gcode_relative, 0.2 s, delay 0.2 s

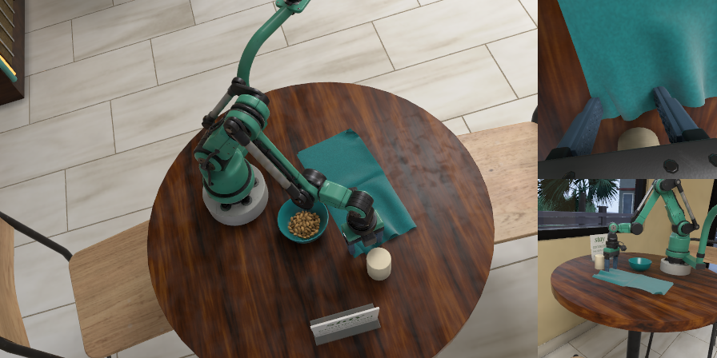R 311 28 759, 1 2 -100, 60 80 2, 51. Camera 560 -387 1866, -39 35 -85, 84 52 -17

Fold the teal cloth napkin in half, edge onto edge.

G91 G1 X3.0 Y5.1 Z7.2 A-0.9 B0.7 C0.0 S34.0
